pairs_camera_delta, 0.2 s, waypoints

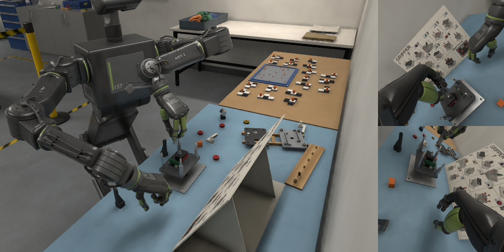R -105 228 839, 2 86 50, 85 -28 45, 31, tips 15 24 125, 24 70 125, 6 69 125, -10 40 66, -21 39 59. L -49 29 939, 5 88 48, -74 -29 61, 4, tips 16 -37 124, 25 -54 126, 7 -57 125, -10 -43 56, -22 -42 51. Base. Camera 673, -2 -87 -50

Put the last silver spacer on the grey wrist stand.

R: position x=+0 y=+3 z=+0 rotation rx=-0.1 ry=+0.0 rz=+0.0 grip=+1 thumb thumb_x=+0 thumb_y=+0 thumb_z=+0 index index_x=+0 index_y=+0 index_z=+0 middle middle_x=+0 middle_y=+0 middle_z=+0 ring ring_x=+0 ring_y=+0 ring_z=+0 little little_x=+0 little_y=+0 little_z=+0 | L: position x=-31 y=+9 z=-3 rotation rx=+0.1 ry=-1.7 rz=-1.0 grip=-4 thumb thumb_x=+1 thumb_y=-14 thumb_z=-5 index index_x=-2 index_y=+8 index_z=-3 middle middle_x=+0 middle_y=+6 middle_z=-3 ring ring_x=+0 ring_y=+0 ring_z=+0 little little_x=+1 little_y=+1 little_z=+0
